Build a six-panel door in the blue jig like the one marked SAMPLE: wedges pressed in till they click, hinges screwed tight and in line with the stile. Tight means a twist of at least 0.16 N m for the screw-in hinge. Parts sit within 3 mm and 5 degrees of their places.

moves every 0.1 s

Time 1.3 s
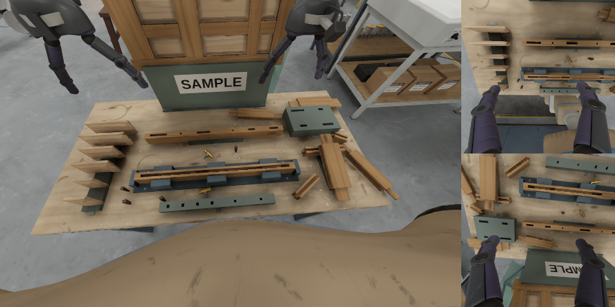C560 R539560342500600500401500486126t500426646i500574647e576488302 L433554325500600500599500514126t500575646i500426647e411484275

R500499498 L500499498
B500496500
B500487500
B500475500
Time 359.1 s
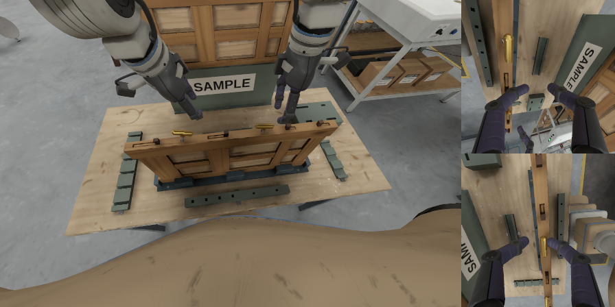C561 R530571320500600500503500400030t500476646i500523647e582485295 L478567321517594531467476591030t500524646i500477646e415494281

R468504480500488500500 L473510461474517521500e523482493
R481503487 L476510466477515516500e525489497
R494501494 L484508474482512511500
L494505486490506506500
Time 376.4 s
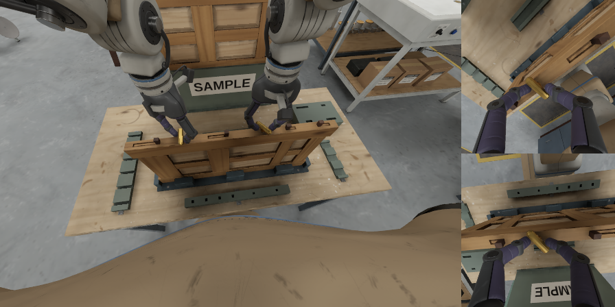C561 R524579316500600499400500491024t500480646i500520646e575493302 L470579308500600500591500458022t500519645i500481646e431480271

R499492497501440501500t500497500i500503500 L500492497500440500500t500501500i500499500
R500490496500439500500t500496500 L500491497499438500500t500504500i500496499
R500491496500439499500i500504501 L500492497499438500500t500505501i500496500
R500494497500439500500e491493495 L500494498499440500500
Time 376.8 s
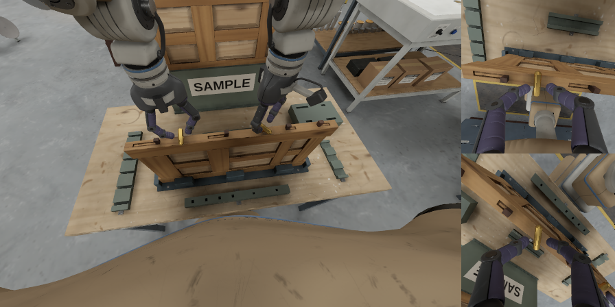C561 R523576316500600500442500419029t500477646i500522646e575488298 L470576308501600500591499542028t500522646i500478646e426482273

R500497498500439500500 L500497497500439501500
R500499498501439500500i500501500 L500499497500439501500i500499500e502512511
R500500497501438500500 L500501497499438501500
R500500497500439500500t500499501 L500501497499440500500
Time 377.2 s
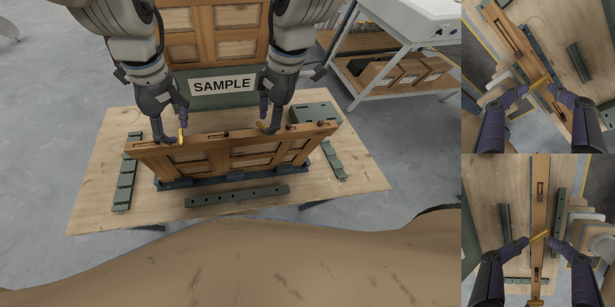C561 R523575316500600500525500403031t500476646i500524647e574484295 L470575309500600500527500596031t500524646i500477646e425485276

R500500497500439500500e489497498 L500501497499438500500
R499500497500439500500 L500501497500439500500
R500500497501438500500 L500500497500438501500e503512510
R500500497501438501500 L501501497499438501500
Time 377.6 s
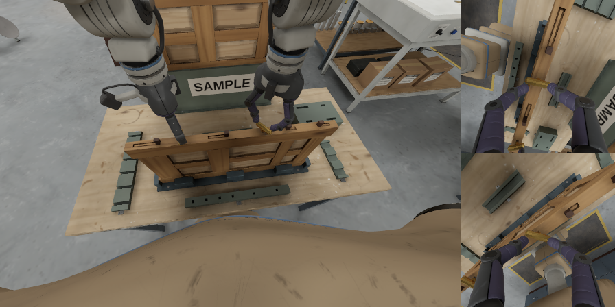C561 R524575316500600500590500457032t500475646i500524647e573480292 L469575308500600500444500583031t500524646i500476646e423489279

R500502498500439501500 L501502497499439500500e505508507
R500505498500443500500 L501505497500443500500
R500511498500460500500 L500511497500460500500
R500515497500484500500t500501500 L500516497t500499500e504513510
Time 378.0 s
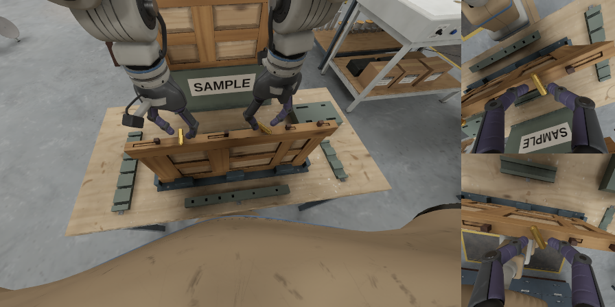C561 R524577316500600500595500531032t500475646i500524647e571479290 L470577309500600500402500521031t500524646i500476646e423492281

R500512497500518500500t500507498i500492498e492512512 L500512497500518500500t500494498i500508498
R500505497500545500500t500503500i500497500e496512512 L500505497500546500500t500498500i500503500
R500501497500560500500t500508498i500489497e499513513 L500501497500560500500t500493498i500510497
R500500497500563500500t500499501i500501501 L501500497500562499500t500501501i500499501
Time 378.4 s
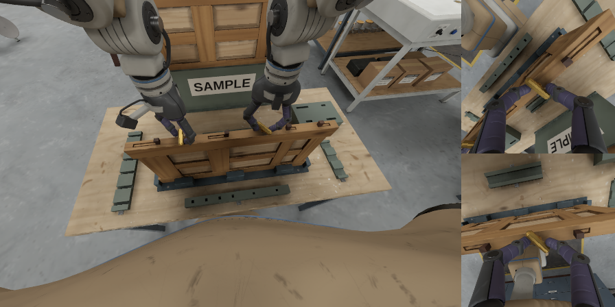C561 R524580316500600500598500482024t500480646i500520646e571482293 L469580308500600499424500565023t500521646i500481646e424491280

R500500498500562500500 L501500497500562499500i500498501
R499500498500562500500t500498500i500503501 L500500497501562499500t500502501
R499500497499563500500t500498500e497513512 L500500497501563500500i500498501
R500501497499563500500t500499500 L501500497501563500500
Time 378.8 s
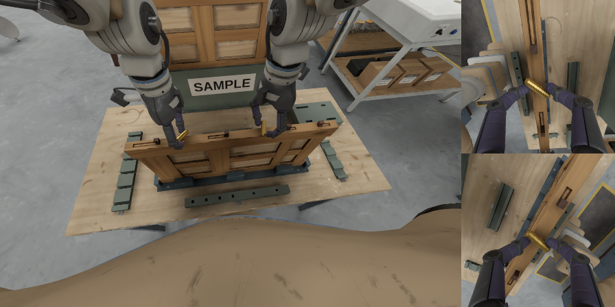C561 R523580316499600500548500412027t500478646i500522647e573485296 L470580308500600500502500600027t500522646i500479647e425487278

R500500497500562500500 L501500497500561500500e512495497
R500500497500562500500 L500500498500562499500
R500500497499563500500t500501500i500499500 L500500498500563499500
R499501497499562500500e495512510 L500500497501562500500t500499499
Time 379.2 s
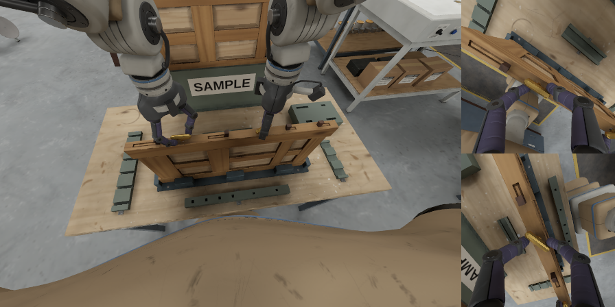C561 R524580316499600500464500407029t500477646i500522647e575489299 L470580308500600499578500563028t500522647i500478647e428483275

R499500497499564500500 L500500497501563500500i500501499
R500500497500563500500 L500500498500563500500
R500500497500563500500t500502499i500499500 L500500498500563499500i500502499e513499499
R500500497499554500500t500499499i500501500 L500499498500554499500t500502500i500499500e507503502
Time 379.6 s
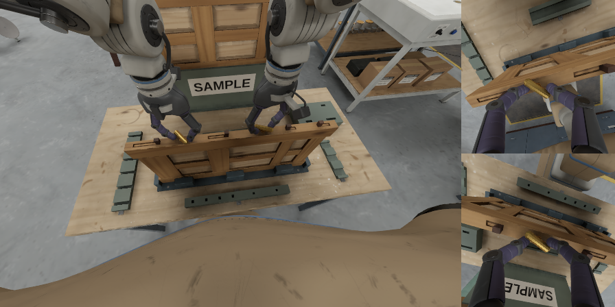C561 R523580316499600500405500470028t500477646i500522647e576492302 L470580308500600499598500478028t500522646i500478647e431480271

R500497497499514500500i500502500 L500497498501514500500t500503500i500498500
R499494497500469500500e493496498 L500494498500469500500
R500492497501445500500t500499500e492490494 L500492497500444500500t500501500
R499491497501438500500 L500491497499438500500
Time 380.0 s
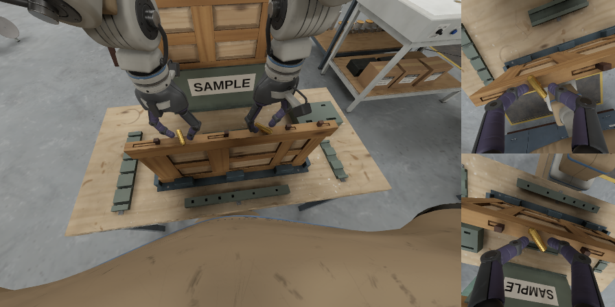C561 R523578316499600500413499451031t500476646i500524647e576490300 L469578308500600500600500499032t500525646i500476647e429480272

R500492497500439500500 L500492497499439500500
R500493497500438500500 L500493498500438500500
R500496497500439500500e490495496 L500497497500439501500
R499499497501439500500e489495496 L501500497499439500500
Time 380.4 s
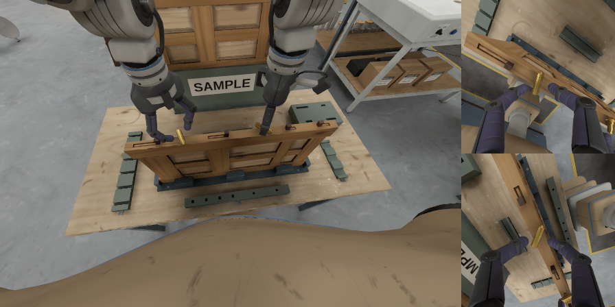C561 R524575316499600499482499402032t500476646i500524647e575485296 L469575308500600500565500576032t500525646i500476647e426483274

R499500497501439500500 L500501497499439500500
R500500497501440500500 L500501497500440500500
R500500498500439500500 L500501497500439501500
R500500498500439500500e488497498 L501500497499439501500
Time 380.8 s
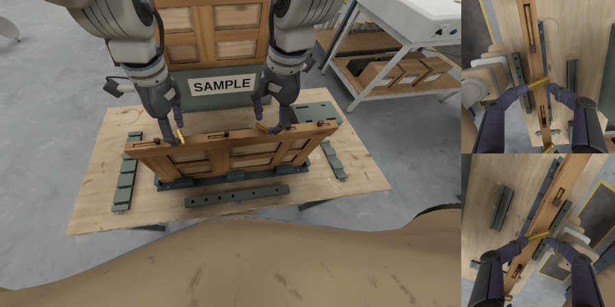C561 R524575316500600500563500422032t500476646i500524647e574482294 L469575309500600500484500599032t500525646i500476647e424487278

R500500497501438500500 L501500497499438500500
R500500497501438500500 L500501497499438500500e502513510
R500502497500439500500 L500503497500439500500e504508506
R500505498500442500500 L500505497500442500500e505507506
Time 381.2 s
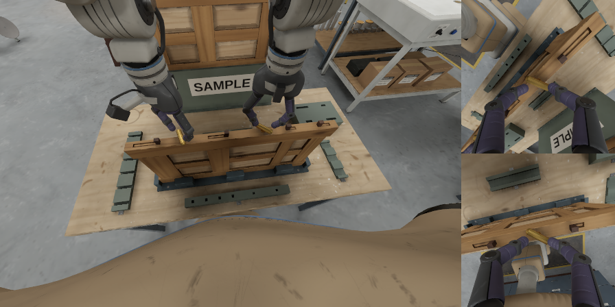C561 R524575316500600500600500500032t500476646i500524647e572479290 L470575309500600500414500550032t500525646i500476647e423490280

R500510498500461501500 L501511497500461500500e504511509
R500515498500484501500i500498499 L500515497499484500500t500499500i500501500
R500512497500518500500t500505499i500490497 L500513497500517500500t500494498i500510497
R500505497500546500500t500503501i500497500 L500505497500545500500t500497500i500503500
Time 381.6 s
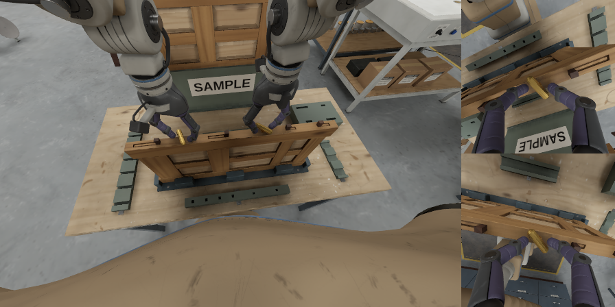C561 R523580316500600500597501523029t500476646i500522646e570480292 L469580308500600499404500528029t500523646i500478646e423493282

R500501497500559500500t500508498i500488497 L501501497500559500500t500492498i500513496
R500501497500562500500t500510496i500484494 L501500497500562500500t500487496i500519493e509495497
R500501497500563500500t500507497i500487495 L500500497500563499500t500489496i500517493
R499500497499562500500t500504499i500492498 L500500497501562499500t500492498i500510497
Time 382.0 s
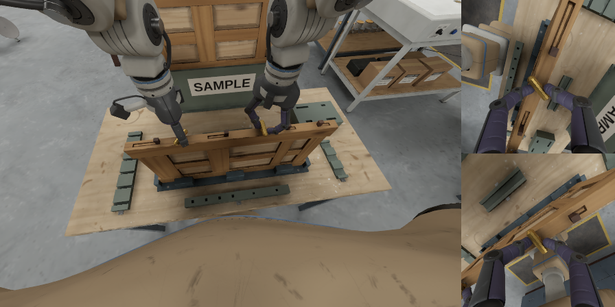C561 R524580316499600500581501441016t500483644i500515644e573484295 L469580308500600499459501591014t500517644i500487644e424489279

R499499497499562500500t500501501i500497500 L500499497501562499500t500495499i500504499
R499500498499563500500t500500501i500499501 L500499497501562500500t500497500i500501501e511494497
R500500498500562500500t500499500i500499500 L500500497500562500500t500499500i500500501
R500500497500563500500t500499500i500501500e495511509 L501500498500563500500t500499500i500499501
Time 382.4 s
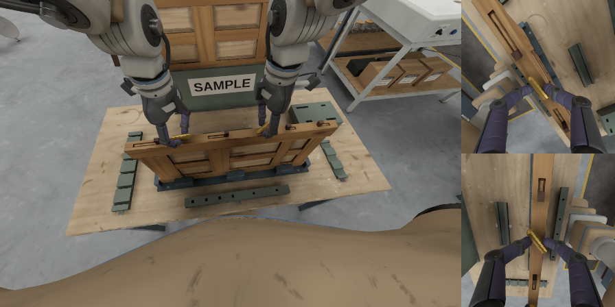C561 R523580316499600500506500400018t500482645i500516646e575488299 L470580308500600500545500589016t500517645i500485645e427485276

R500500497499562500500t500498500 L500500498500562500500t500501500i500499500
R500500497499563500500i500501500 L500500498501563499500i500499500
R500501498499561500500 L500501498501561499500i500499500e511498498
R500501497499561500500 L500500498500561499500t500501500
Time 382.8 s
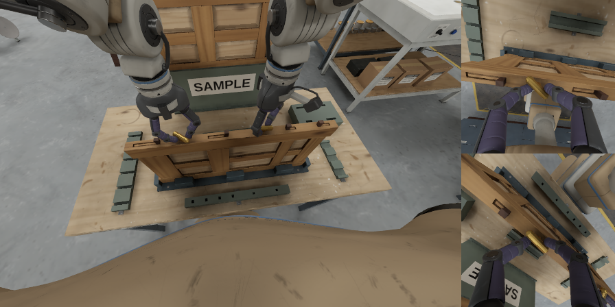C561 R523580316499600500427499431022t500479645i500518646e576491301 L470580308500600500597500523019t500519645i500483646e430482273

R500500497499563500500i500501500e495511508 L500500497500563500500
R500500497499559500500 L501500498500559500500e507504505
R499500497500539500500 L501500498501538500500i500499500
L500500498500515499500
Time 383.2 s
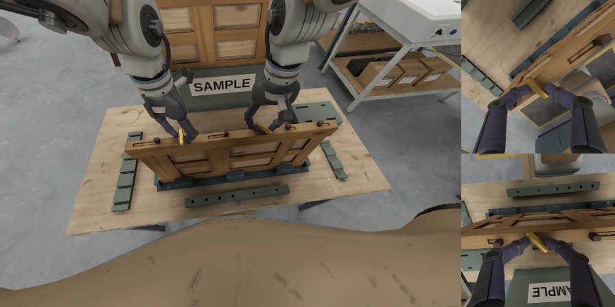C561 R523580316499600500400499501023t500479645i500519646e576493303 L469580308500600500586500450022t500520645i500481646e432480271

hold
R500500497500500500500 Li500501500
hold
R500500497500496500500t500500501 L501500498500496500500
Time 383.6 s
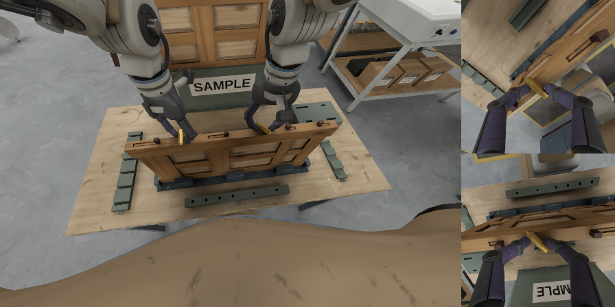C561 R523580316499600500400499503023t500479645i500519646e576493303 L469580308500600499585499447022t500520645i500481646e431480271

R500497497499476499500t500499500i500501500 L501498498500476500500t500501500i500499500
R500494497499454499500t500498500i500503500 L500494497500453501500t500503501i500497500
R500492497500442500500t500497500i500505500 L500492497500441501500t500505501i500496500
R500491497500438500500e493491494 L500491497500438500500i500496500
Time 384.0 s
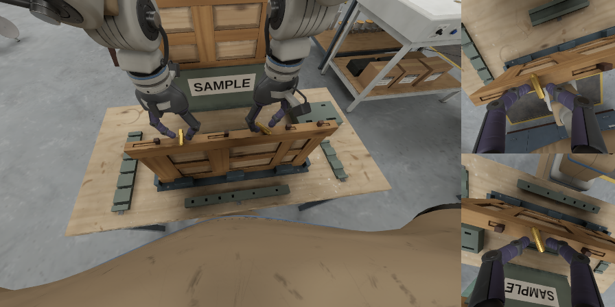C561 R524578316500600499413500451028t500477646i500521646e576491301 L470578308500600500600500499027t500522646i500479647e429481272

R500492497500439500500e492490493 L500492497500439500500
R499494497500440500500e491493495 L500494498500440500500
R500497497500439500500e491496497 L500497497500439500500
R500499497500438500500 L500499497499438501500
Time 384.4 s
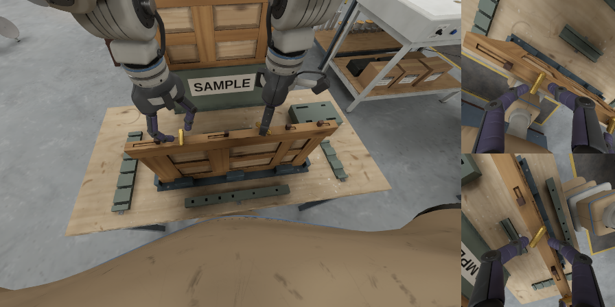C561 R524576316500600499481499402031t500476646i500524646e575486297 L470575309500600500566499576032t500525646i500476647e426483274

R500500497500438501500 L500501497499438501500
R500500497500439501500 L501501497500439500500
R500500498500440500500e489496497 L501501497500439500500e501513511
R500500497500439500500 L500501497500438500500
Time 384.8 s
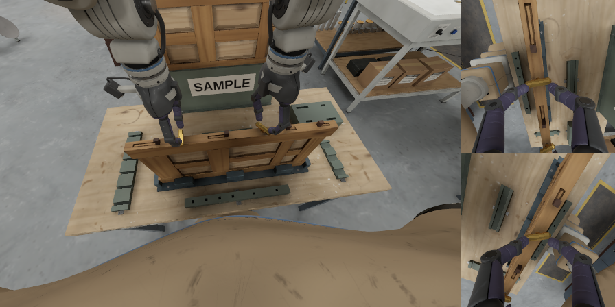C561 R524576316500600499564499423031t500476646i500524646e573483294 L470575308500600500483500598032t500525646i500476647e424487278

R500500497500439500500 L500500497500440500500
R500501497500438501500 L500501497499438500500
R500502498500438501500e488498498 L500502497499438500500e504509508
R500505498500442501500 L500505497500442500500
